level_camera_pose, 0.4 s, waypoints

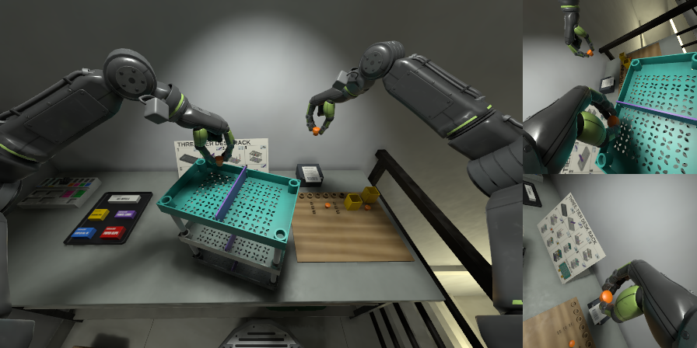R 176 271 504, 0 100 0, -61 0 79, 18, tips 15 29 124, 24 61 126, 6 62 125, -10 43 56, -22 42 51. L -110 270 351, 0 100 0, -88 0 -48, 17, tips 17 -33 124, 23 -64 125, 7 -65 125, -10 -43 56, -22 -41 51. Base. Head 0 43. Camera 689, 0 68 73, 100 0 0
R544568376500600500439500579018t500500500i500500500m500500500r500500500l500500500 L472568338500600500412500452017t500500500i500500500m500500500r500500500l500500500 B500500500 E500500

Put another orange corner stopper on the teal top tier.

R545568376499600500439500579002t501506499i500497499m500498499r500499503l501499503 L473568338500600500412500452001t501488496i499507498m500505498 B483532476 E501500
